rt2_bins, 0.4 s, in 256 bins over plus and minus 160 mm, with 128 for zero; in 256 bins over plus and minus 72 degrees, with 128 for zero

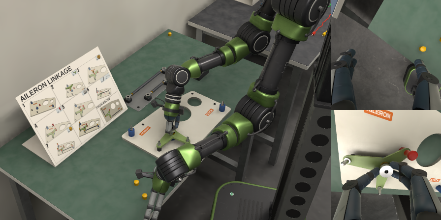R 438 155 65, -1 -12 -99, -6 -99 13, 21, tips 0 -21 144, 12 17 146, -12 18 146. L 413 564 108, 23 24 -94, 16 -97 -20, 126, tips 0 75 145, 12 -74 147, -12 -74 147. Base. Camera 196 1389 1270, 16 -73 -66, -97 -24 2

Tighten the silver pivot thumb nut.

0 128 128 129 128 128 92 243 128 128 128 128 128 128 128 128 128 128 128 128 128 128 128 0 128 128 128 128 128 128 128 128 128 128 128 128
